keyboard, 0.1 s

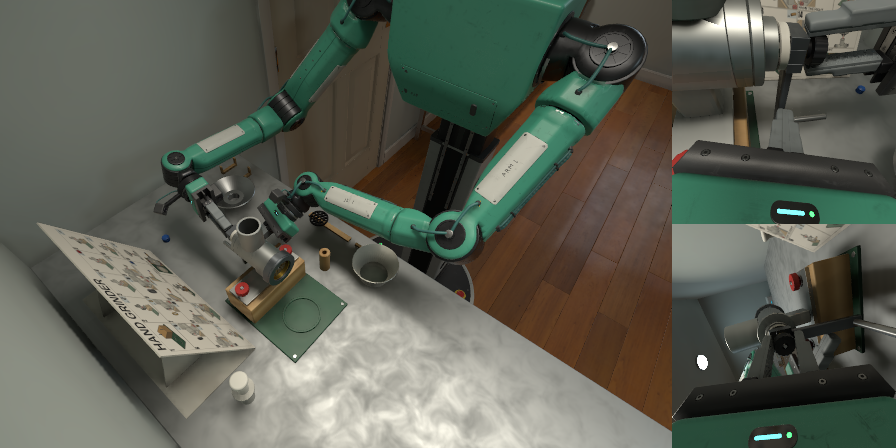R -247 704 561, 66 23 -71, -12 97 20, 28. L -204 778 567, -74 47 -48, -54 0 84, 0. Base. Camera 864, 1 77 63, 100 -2 0

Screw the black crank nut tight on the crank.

R> i7 e3 l8 x28
